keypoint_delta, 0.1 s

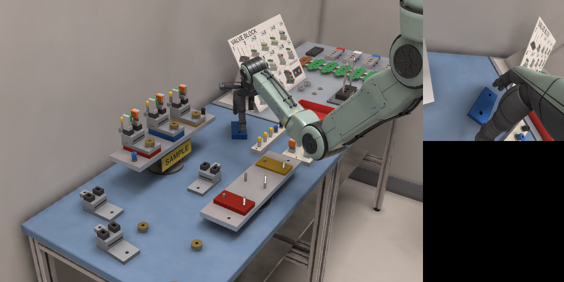R 105 836 1614, 0 100 0, -7 0 100, 115, tips 19 -11 148, 31 123 150, 8 123 150, -13 49 80. Base. Camera 1763, 0 50 87, 100 0 0

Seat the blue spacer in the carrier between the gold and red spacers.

R496513518493502508505499499t500500500i500500500m500500500r500500500 B500500500
